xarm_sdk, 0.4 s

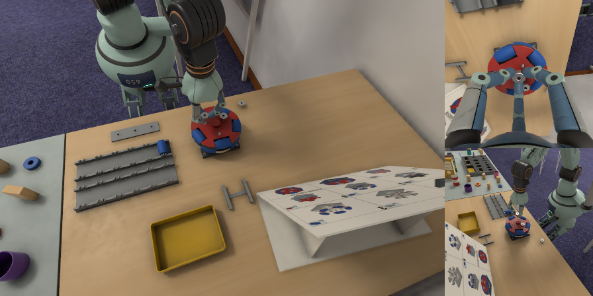R 423 242 121, 0 0 -100, -87 49 1, 17, tips 0 -16 146, 14 8 146, -15 8 146. Base. Camera 791 215 572, -49 11 -86, 17 98 3
arm.set_servo_cartesian([422.9, 242.0, 120.9, 179.7, 0.0, -119.5])
arm.set_gripper_position(103)
arm.move_thumb(0.0, -16.0, 146.1)
arm.move_index(14.2, 7.9, 146.3)
arm.move_middle(-15.3, 8.5, 146.2)
base.move(0.0, 0.0, 0.0)

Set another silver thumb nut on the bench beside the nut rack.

arm.set_servo_cartesian([380.0, 196.5, 115.1, 180.1, -0.4, -169.6])
arm.set_gripper_position(11)
arm.move_thumb(0.0, -1.0, 138.1)
arm.move_index(-5.8, -3.1, 134.4)
arm.move_middle(4.7, -2.5, 134.3)
